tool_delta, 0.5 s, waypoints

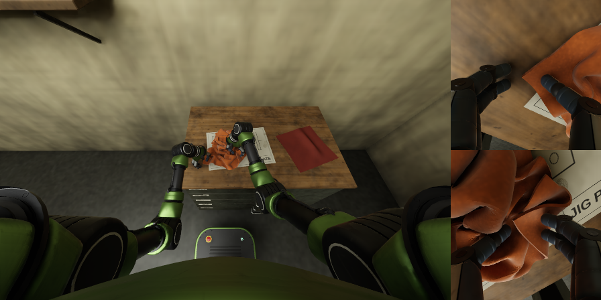R 74 808 494, 23 97 -8, 91 -24 -33, 38, tips 0 -28 146, 12 27 147, -12 27 147. L -138 827 436, 5 100 4, 80 -7 60, 38, tips 0 28 145, 12 -27 147, -12 -27 147. Base. Head 0 57. Camera 850, 0 84 54, 100 0 0

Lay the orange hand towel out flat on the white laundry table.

R500509502500500500477t500511499i500487500m500487500 L499512502500500500476t500486497i500511497m500511498 B500500500 E501500
